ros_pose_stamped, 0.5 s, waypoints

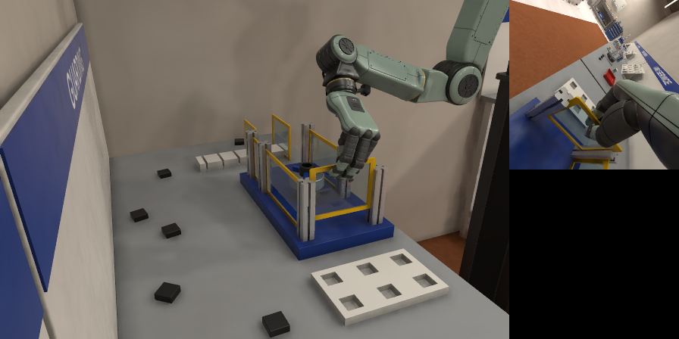R 542 161 174, 28 8 -96, -17 99 3, 0, tips 20 43 149, 27 61 150, 5 62 148, -16 59 146. Base. Camera 900 873 532, -20 -89 -41, -97 23 -4
pose: {position: {x: 0.5416, y: 0.1614, z: 0.1737}, orientation: {x: -0.080, y: 0.986, z: 0.027, w: 0.145}}
gripper: {position: 0.0000}
thumb: {thumb_x: 0.0204, thumb_y: 0.0431, thumb_z: 0.1486}
index: {index_x: 0.0274, index_y: 0.0611, index_z: 0.1504}
middle: {middle_x: 0.0047, middle_y: 0.0619, middle_z: 0.1485}
ring: {ring_x: -0.0159, ring_y: 0.0594, ring_z: 0.1457}
base: {forward: 0.0000, left: 0.0000, turn_left: 0.000}

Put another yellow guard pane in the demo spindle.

pose: {position: {x: 0.5412, y: 0.1609, z: 0.1493}, orientation: {x: -0.079, y: 0.986, z: 0.029, w: 0.143}}
thumb: {thumb_x: 0.0220, thumb_y: 0.0579, thumb_z: 0.1436}
index: {index_x: 0.0266, index_y: 0.0546, index_z: 0.1481}
middle: {middle_x: 0.0047, middle_y: 0.0615, middle_z: 0.1483}
ring: {ring_x: -0.0154, ring_y: 0.0568, ring_z: 0.1446}
base: {forward: -0.0001, left: 0.0000, turn_left: 0.000}
